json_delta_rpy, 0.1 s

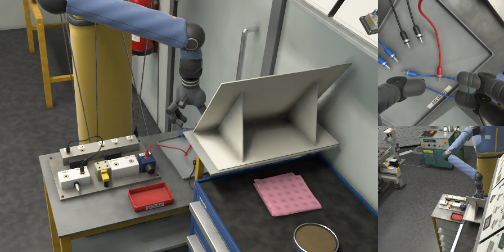R 815 -163 104, -1 8 -100, -89 -46 -3, 40, tips 0 -32 159, 15 31 160, -15 30 160. Base. Camera 1937 -1088 1116, -63 52 -57, 60 80 6

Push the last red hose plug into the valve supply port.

{"arm": {"position": {"x": 0.1, "y": 2.2, "z": -15.5}, "rotation": {"roll": -0.2, "pitch": 0.3, "yaw": 0.9}}}
